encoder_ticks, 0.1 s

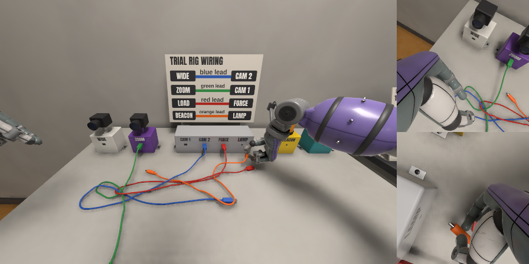R joints 124 50 -93 90 -84 76 -43, 589 -179 46, 17 75 -64, -4 -64 -76, 2, tips 19 34 106, 18 58 108, 6 45 63, -11 43 55. L joints 144 89 -74 114 103 -97 91, 417 338 242, 5 -66 -75, -61 -62 50, 10, tips 15 -29 124, 15 -65 126, 6 -43 74, -10 -40 66. Torso joints 329. Base. Camera 203 1 391, 85 1 -52, 1 -100 0
3463,2622,994,3070,1095,2908,1562,2,19,34,106,18,58,108,6,45,63,-11,43,55,3681,3062,1203,3347,3221,946,3084,10,15,-29,124,15,-65,126,6,-43,74,-10,-40,66,329,0,0,2048

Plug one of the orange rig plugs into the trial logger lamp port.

3462,2616,995,3056,1102,2915,1543,0,20,43,102,20,49,104,6,45,62,-11,43,55,3681,3062,1203,3347,3221,946,3084,10,15,-30,124,15,-65,125,6,-43,74,-10,-40,66,329,0,0,2048
